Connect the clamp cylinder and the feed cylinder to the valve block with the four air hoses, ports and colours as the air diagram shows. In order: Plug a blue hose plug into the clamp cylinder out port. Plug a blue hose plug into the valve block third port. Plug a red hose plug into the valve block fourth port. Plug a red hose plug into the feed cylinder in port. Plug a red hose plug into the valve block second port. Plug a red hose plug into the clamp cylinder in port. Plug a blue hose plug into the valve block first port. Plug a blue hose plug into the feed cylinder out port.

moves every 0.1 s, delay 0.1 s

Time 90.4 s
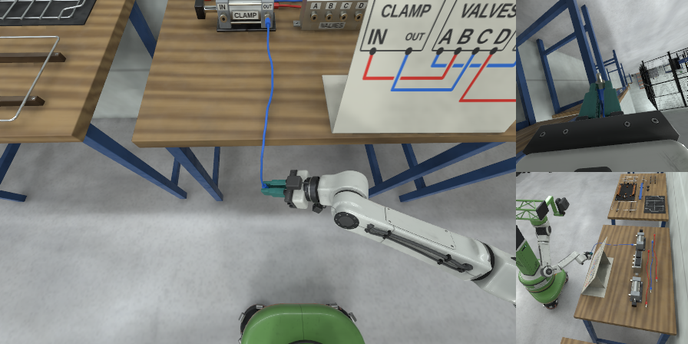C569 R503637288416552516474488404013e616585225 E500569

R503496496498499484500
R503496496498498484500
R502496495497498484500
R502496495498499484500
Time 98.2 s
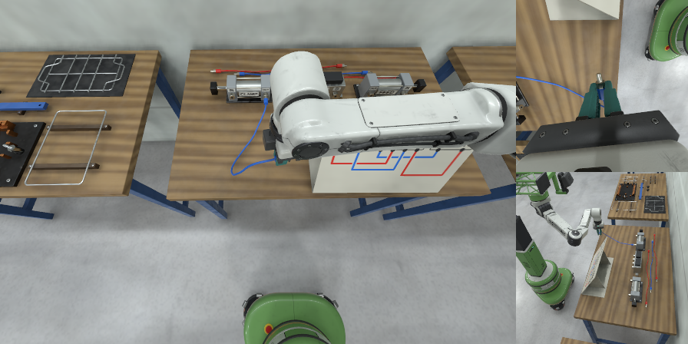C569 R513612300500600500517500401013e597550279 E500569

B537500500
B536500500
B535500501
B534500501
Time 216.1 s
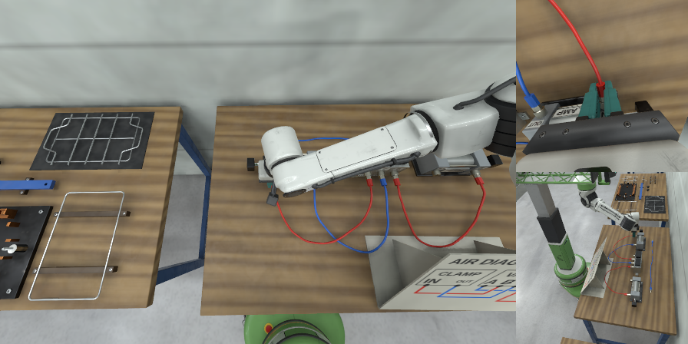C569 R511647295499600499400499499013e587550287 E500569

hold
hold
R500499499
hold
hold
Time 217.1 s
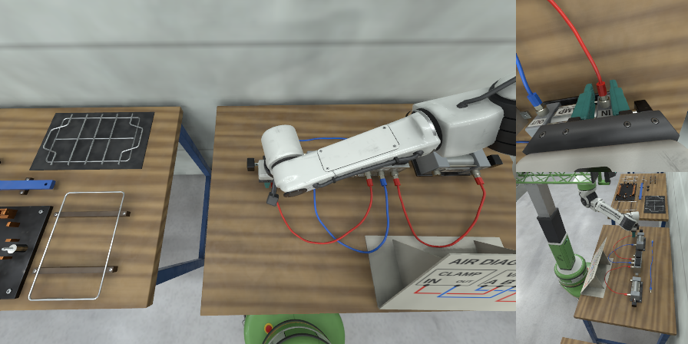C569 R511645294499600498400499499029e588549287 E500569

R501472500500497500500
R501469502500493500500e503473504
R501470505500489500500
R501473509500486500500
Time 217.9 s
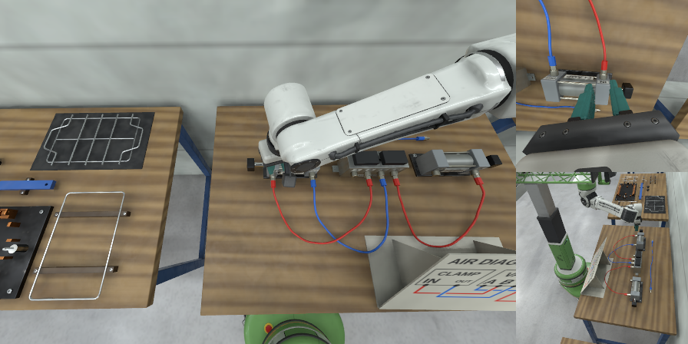C569 R512624300500600498405499470029e590531289 E500569

R503489520501484500500
R502494519501484500500
R502497518500484500500
R503500518500484500500
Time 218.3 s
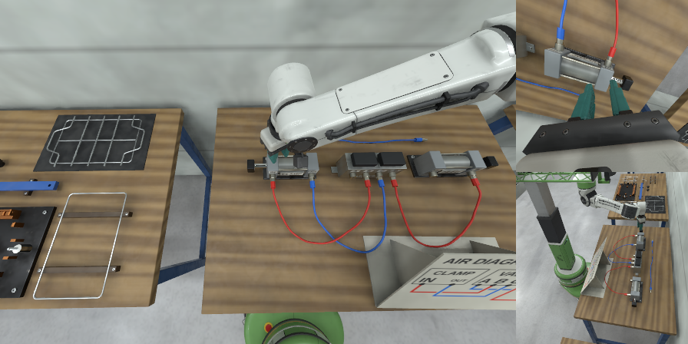C569 R513622309500600499414499449029e588526290 E500569

R503501518500484500500
R504501519500484500500
R503502519500484500500
R504503520500484500500
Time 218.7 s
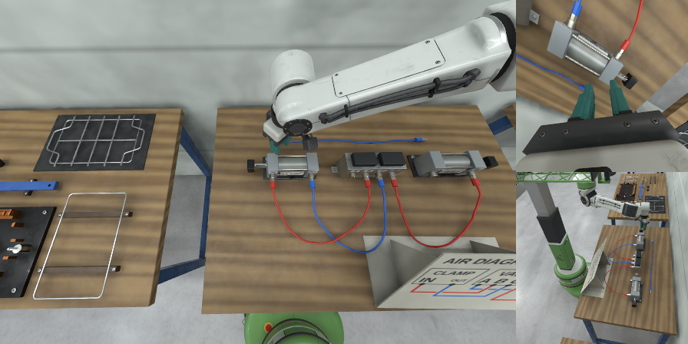C569 R515623316500600499429499430029e587525291 E500569

R503504519500484500500
R503504519500484500500
R503504518500484500500
R504505519501484500500e494501502
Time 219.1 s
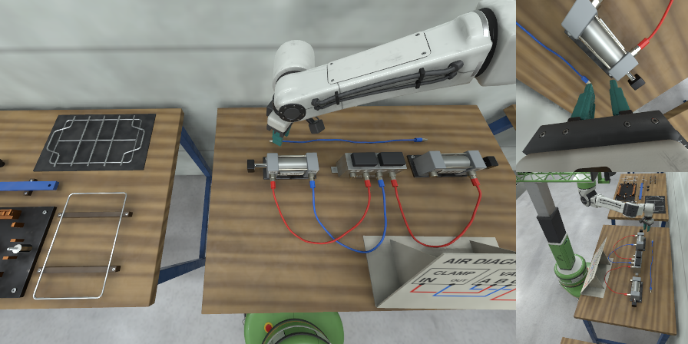C569 R516625324501600498447499415029e585526292 E500569

R504506518501484500500
R504508518500485500500
R503509516500485500500
R502508516500484500500
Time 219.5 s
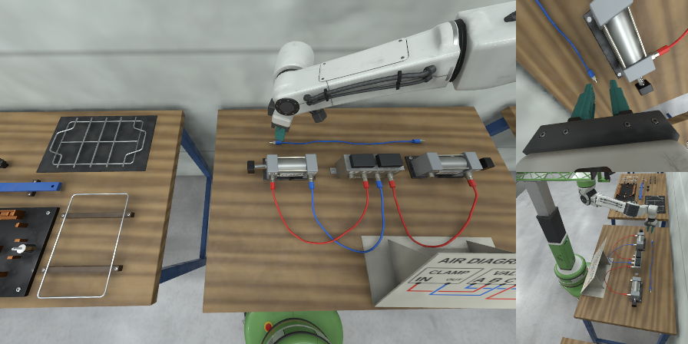C569 R518630332501600498468499405029e582530293 E500569

R502513514500484500500
R502519513501485500500
R501523509501488500500
R501523506500492500500
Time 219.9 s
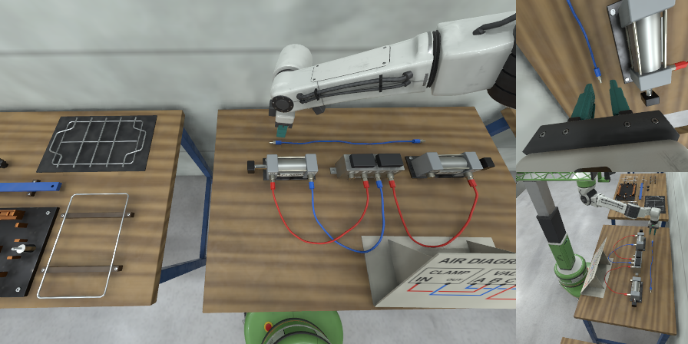C569 R518637338501600499490499401029e579534294 E500569

R501518503500495500500
R501510502501497500500e498505503
R500504501
hold
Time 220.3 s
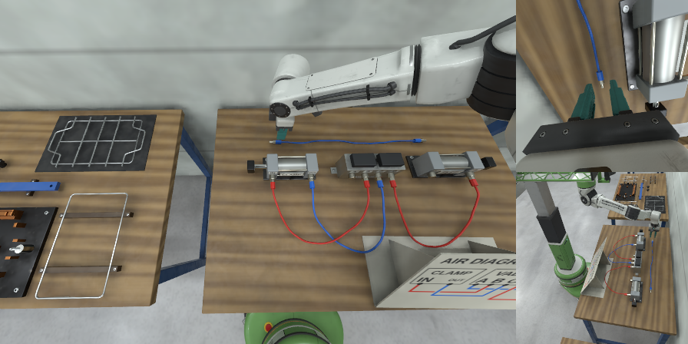C569 R519641339501600499497499400029e576538294 E500569

R500498500500500500500
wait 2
R500500500
hold
R500501500
R500503500
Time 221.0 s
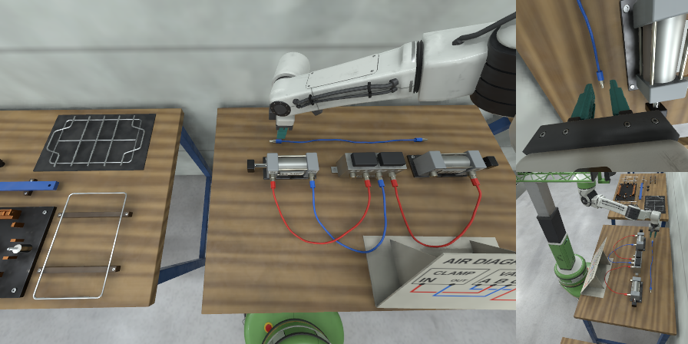C569 R519641339501600499497499400029e576537294 E500569

R500507500
R500511500
R500517501
R501521502
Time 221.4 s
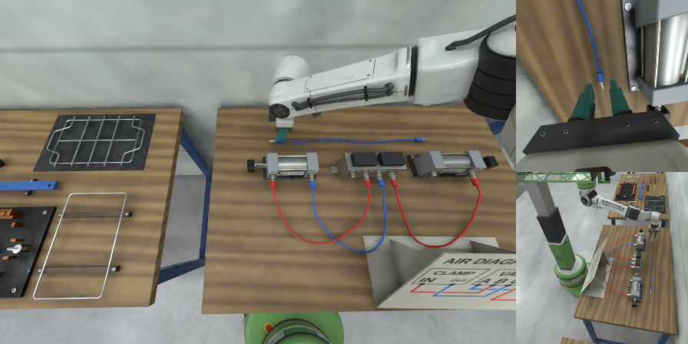C569 R519644339501600499497499400029e576540294 E500569

R501521501
R501519501500500501500
R500516501e494510499
R500514501
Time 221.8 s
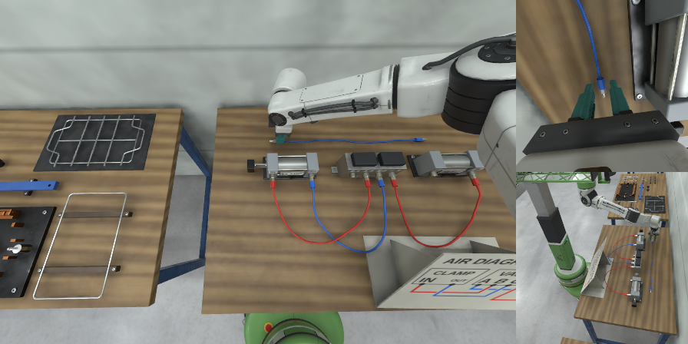C569 R519653340501600499497499400029e573546293 E500569

R499509500
R500506499
hold
hold
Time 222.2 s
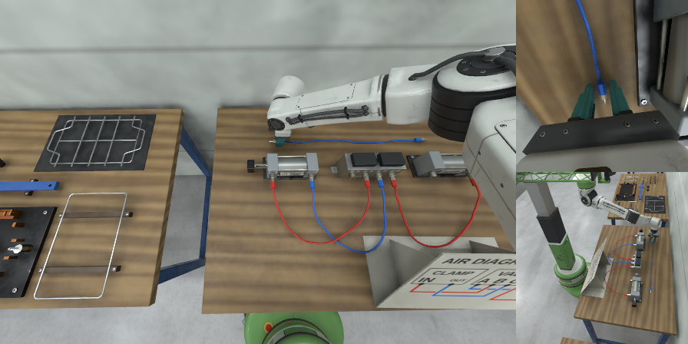C569 R519658340500600499497499400029e571550293 E500569

hold
R499500500
R499502500
R499503500
R500503500
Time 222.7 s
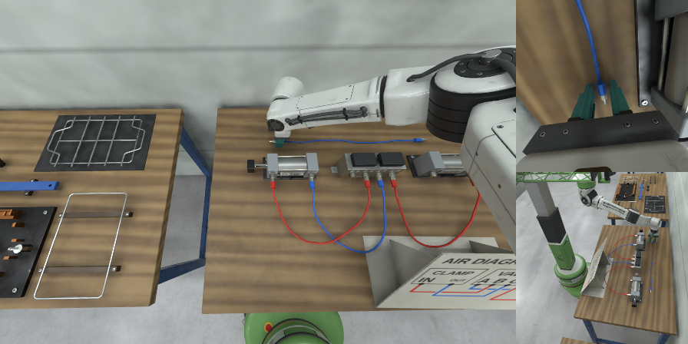C569 R519658340500600499497499400029e571550293 E500569

R500503500
R500503500
R500502499
R500501499
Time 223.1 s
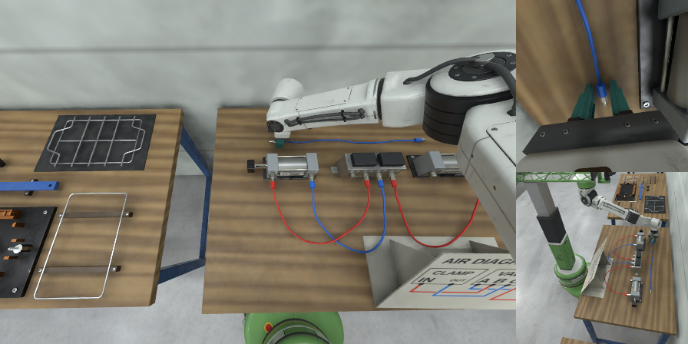C569 R519660340500600499497499400029e571551293 E500569

hold
hold
R500500500
hold
hold
R500499500500500500470
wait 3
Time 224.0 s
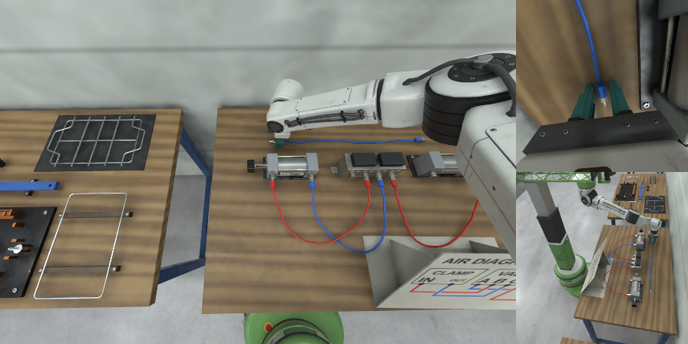C569 R519660340500600499497499400029e571551293 E500569

hold
hold
hold
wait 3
R501496500
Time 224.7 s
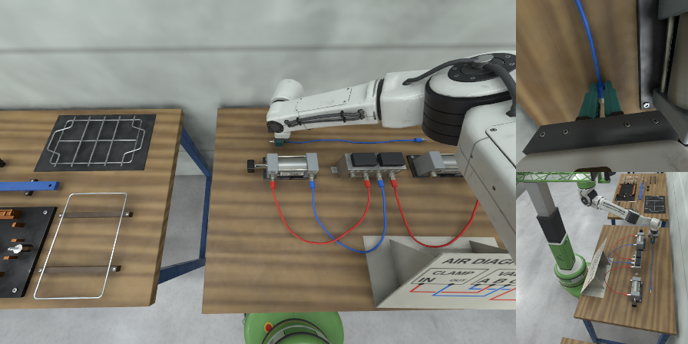C569 R519660340500600499497499400013e571551293 E500569

R501492500
R502484501
R503477501e508482503
R505468499
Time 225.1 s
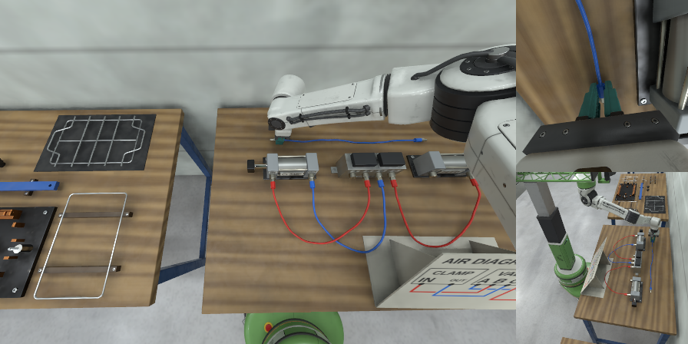C569 R519655341500600499497499400013e572549293 E500569

R507462497
R510460498500503500500e519471499
R514464497500507500500
R519467493499511500500
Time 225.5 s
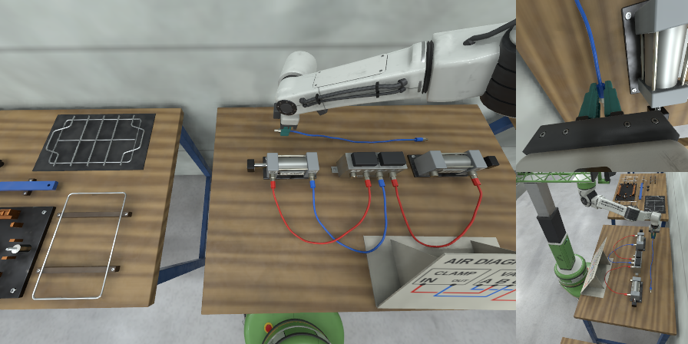C569 R523638340500600500494500400013e579536293 E500569

R524468490499514500500
R527473486500515500500e528475487
R529477483500515500500
R531479482500514500500
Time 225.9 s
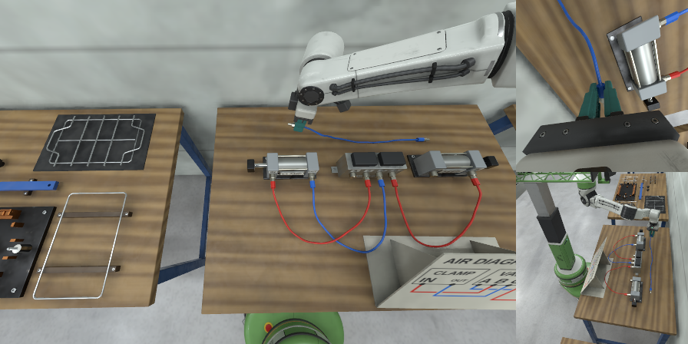C569 R533628335500600500474500403013e590528289 E500569

R532481480499514500500
R531482479499515500500e529481479
R530485478500515500500
R527491477500516500500
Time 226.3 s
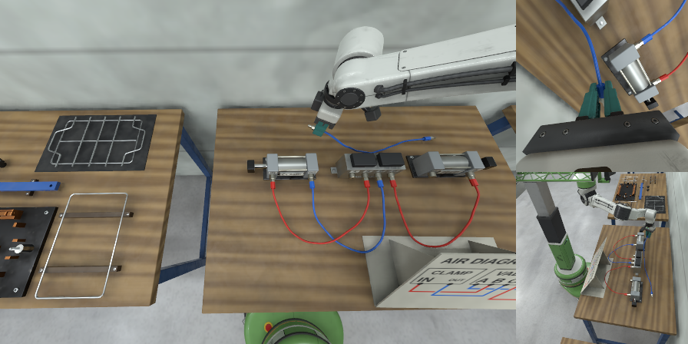C569 R546621327500600500454499411013e603520281 E500569

R525494478500516500500
R522498479499516500500e519493481
R520499479499517500500
R519500479500517500500
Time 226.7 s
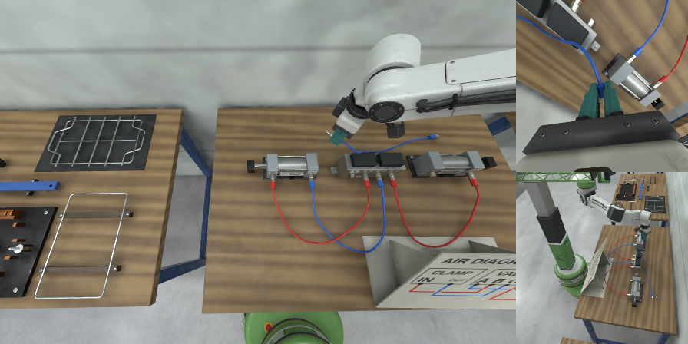C569 R556618318499600500435499424013e613516271 E500569

R519500479500517500500
R519500479499517500500
R518501479499517500500
R516502479500516500500e514499480
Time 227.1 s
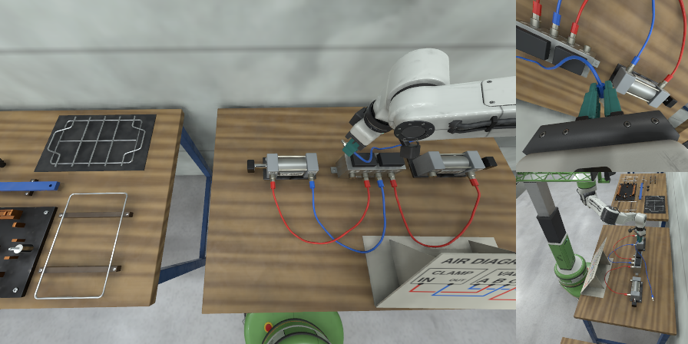C569 R564618309499600499418499443013e621516263 E500569

R515503478500516500500
R514504478500517499500
R513504479500517499500
R511505479500517500500
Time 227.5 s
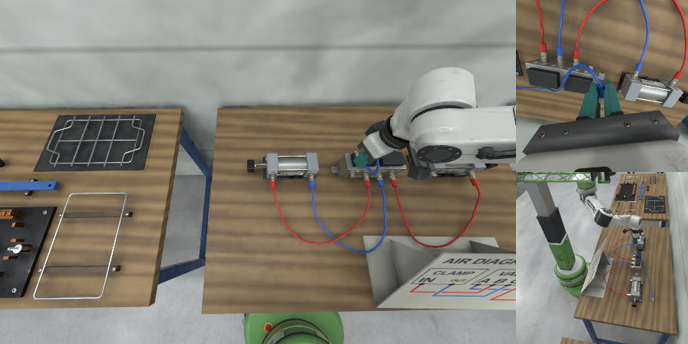C569 R570619300500600500406500465013e626516254 E500569

R510506479500516501500
R508506481500514500500
R505506485499511500500e506505488
R503504490499507500500
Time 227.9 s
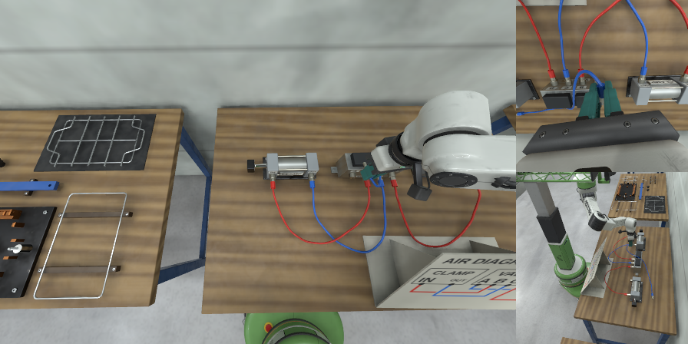C569 R574621292500600500401500486013e631519245 E500569

R502502493500504500500
hold
R500501499500501500500
R500500500
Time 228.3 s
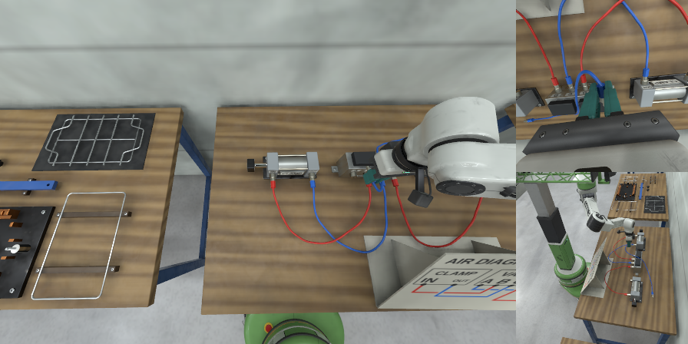C569 R574621289499600500400499491013e632519242 E500569

hold
hold
R500501500
R500503499500501500500
R500507498
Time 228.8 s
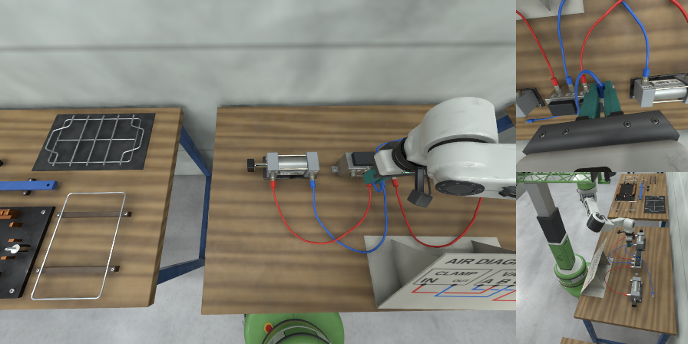C569 R575622289499600500400499492013e633519242 E500569

R501512498500501500500
R501516497500502500500
R501519495500502500500
R500522494500502500500
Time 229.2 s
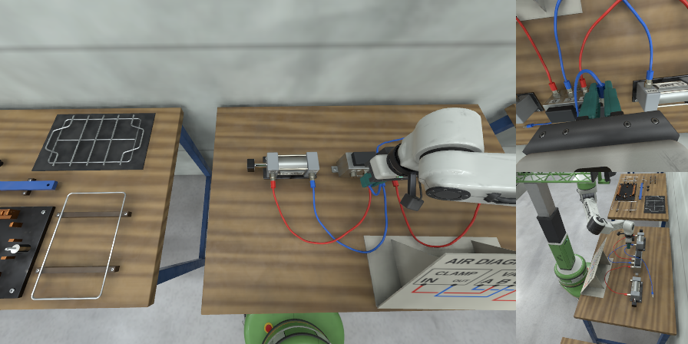C569 R575627288499600500400499494013e633524242 E500569

R500524494500503500500
R500524495
R501522494500502500500e499517499
R501518495500502500500
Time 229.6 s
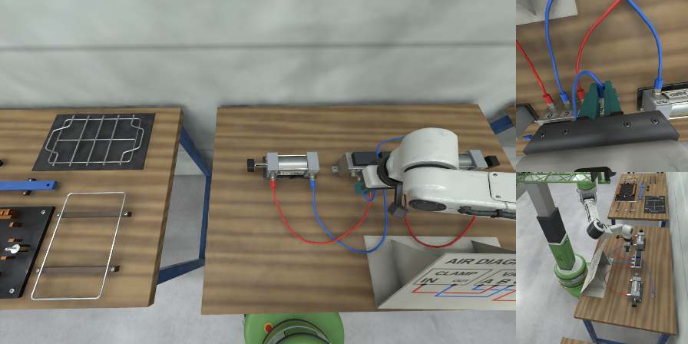C569 R575637286499600500400499497013e633533241 E500569

R501514496
R501509498500501500500e500512495
R501506499e500512494
hold
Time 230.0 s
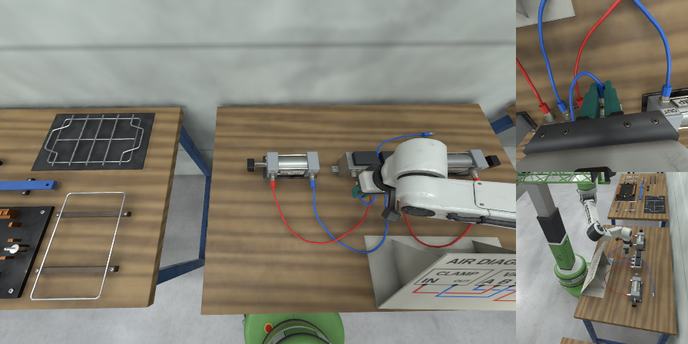C569 R575642285499600500400499499013e633538240 E500569

hold
hold
R500501499
R502503500
R504506501
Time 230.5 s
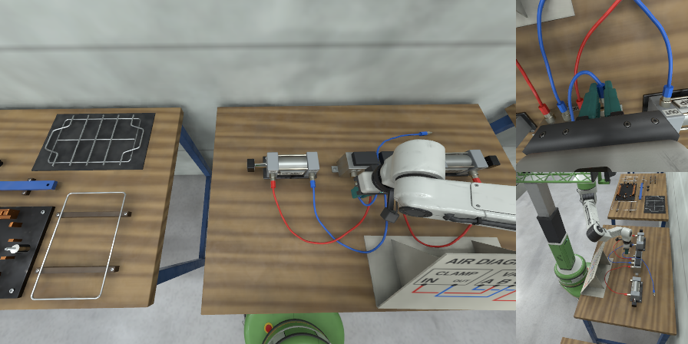C569 R575643285500600500400500499013e633540239 E500569

R506508502
R507509505e500513493
R506509508e499519491
R503507510
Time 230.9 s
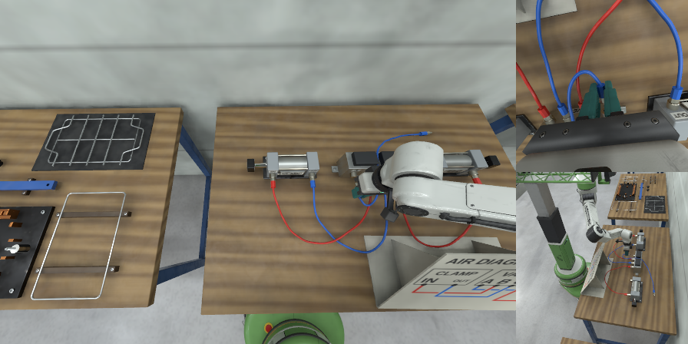C569 R578646286499600500400499499013e633543237 E500569

R501504510
R500502509
R500500506
hold
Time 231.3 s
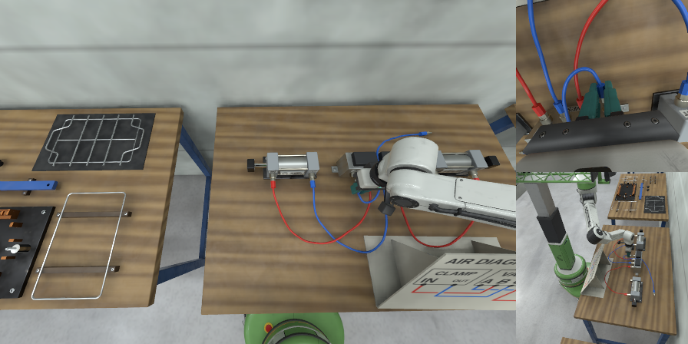C569 R579649290499600500400499499013e632547238 E500569

hold
hold
R500500500
R500500501
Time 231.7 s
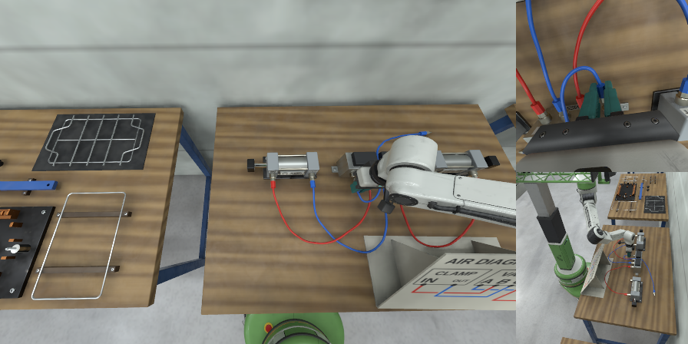C569 R579649290499600500400499499013e632547238 E500569

R500500502
R500499503
R500499503
R500499503
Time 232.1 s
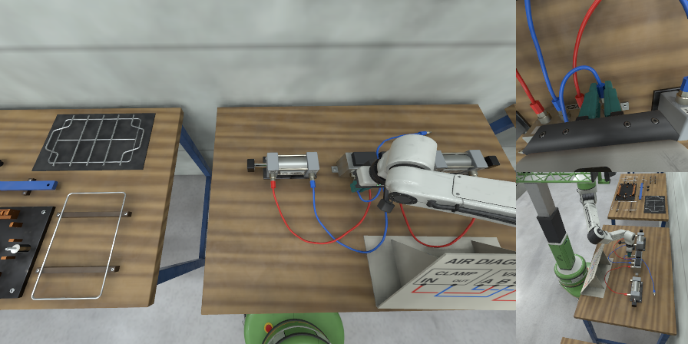C569 R579649291499600500400499499013e631547239 E500569

R500500504
hold
R500499503
R500500503
hold
R499499503
hold
R500498504
hold
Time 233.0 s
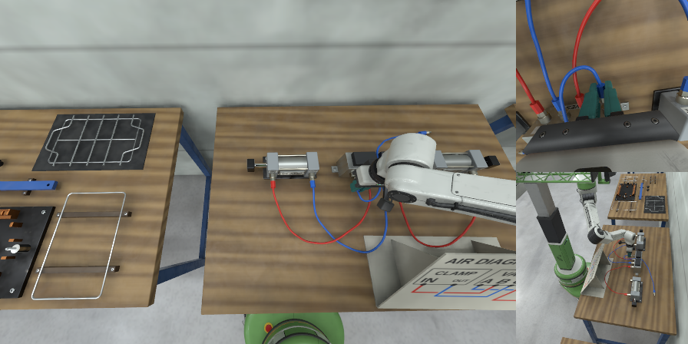C569 R579649291500600499400500499013e631547239 E500569

R501498503
hold
R502499504
R501500504
hold
R500501503
hold
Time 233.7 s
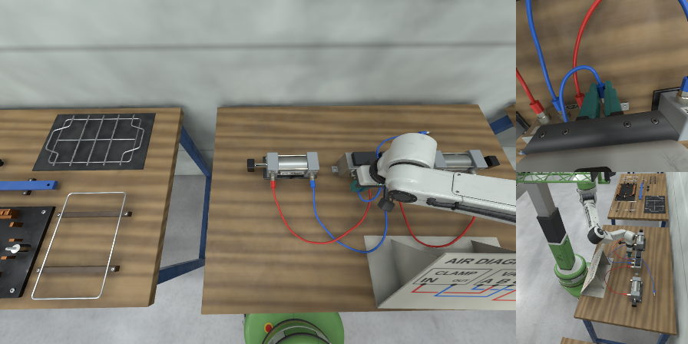C569 R579649291499600499400499499013e631547239 E500569

hold
R499500503
R498499503
R498498503
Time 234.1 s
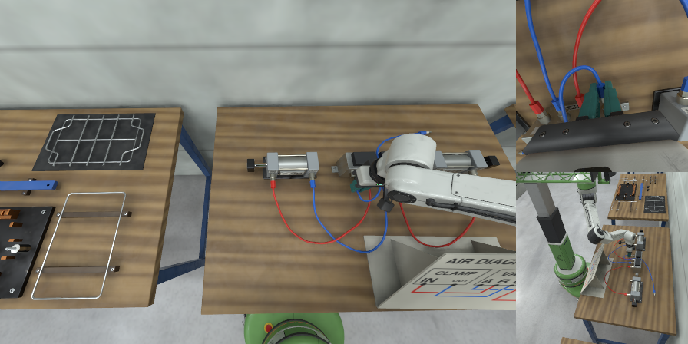C569 R579649291499600499400499499013e631547239 E500569

hold
R499498502
R500498502
R500499502
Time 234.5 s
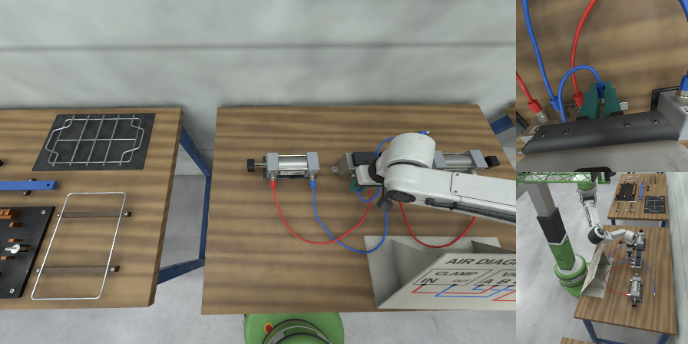C569 R578649292499600499400499499013e631547240 E500569

R500499503
R500499503
R500499504
R500499504
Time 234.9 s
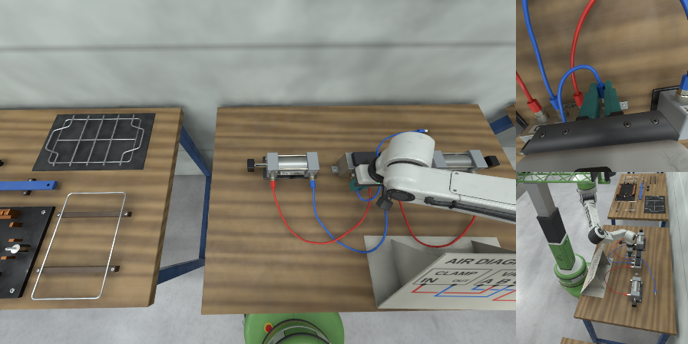C569 R578649292499600499400499499013e631547240 E500569

R500499505
R500499505
R500499505
R500499506
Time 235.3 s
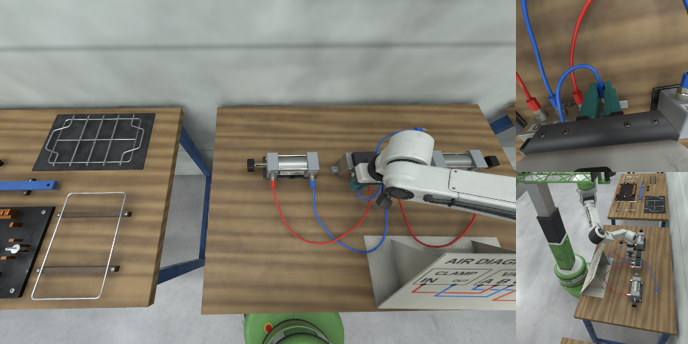C569 R578649293499600499400499499013e631547241 E500569

R500499507
R500499508
R500499508
R500499508
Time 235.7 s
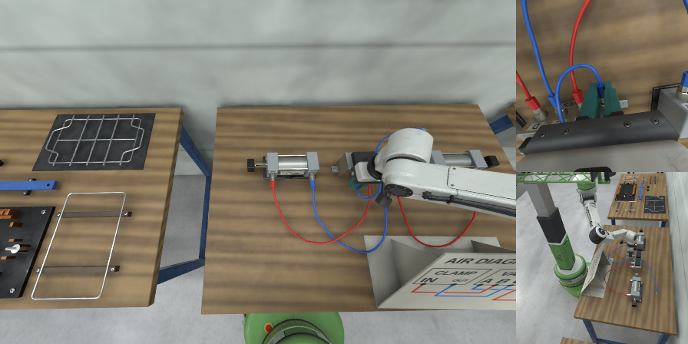C569 R578649294499600498400499499013e630547242 E500569

R500499507
R500499507
R500499507
R500499508
R500499509
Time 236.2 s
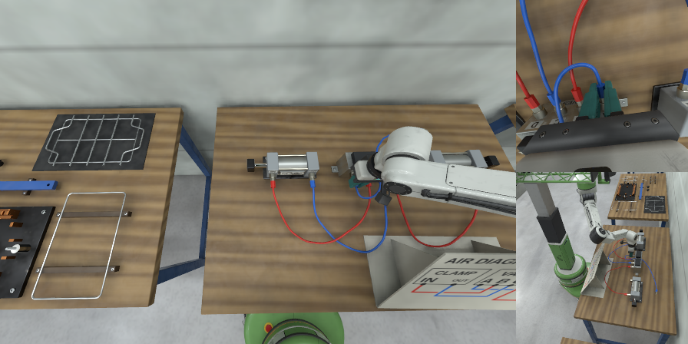C569 R578649295499600498400499499013e630547242 E500569

R500500500500500500500
hold
hold
hold
hold
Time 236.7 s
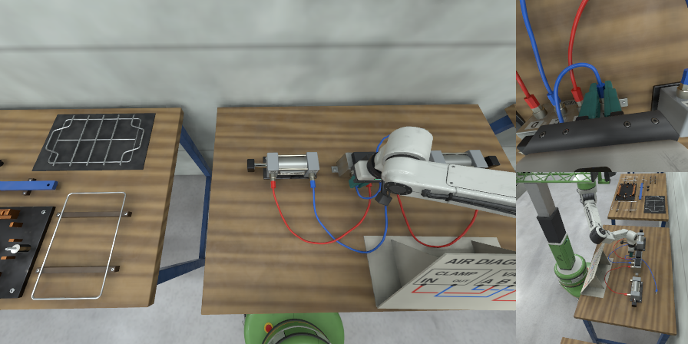C569 R578649295500600498400500499013e630547242 E500569

hold
hold
hold
hold
R500500499
hold
hold
hold
R500500498
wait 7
R500500500500500500500
hold
hold
hold
R500500500500500500515
hold
hold
hold
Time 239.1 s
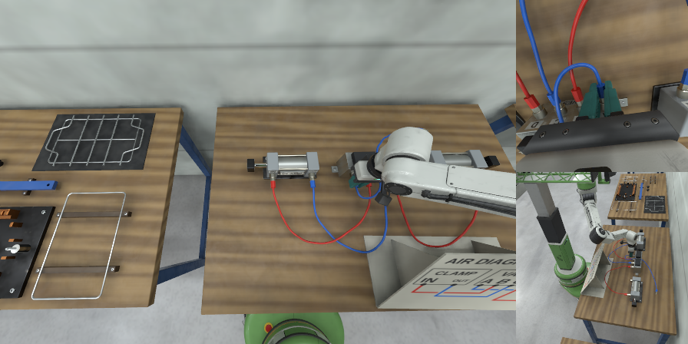C569 R578649295499600499400499499013e630547242 E500569

hold
hold
hold
hold
R500496498
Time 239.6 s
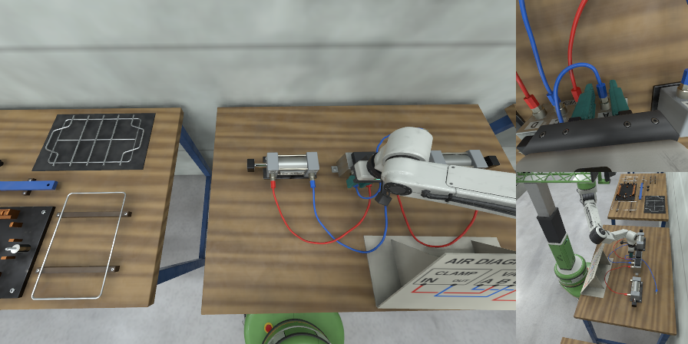C569 R578649295499600499400499499028e630547242 E500569

R500492496
R500485497
R500478499
R500471500499502500500
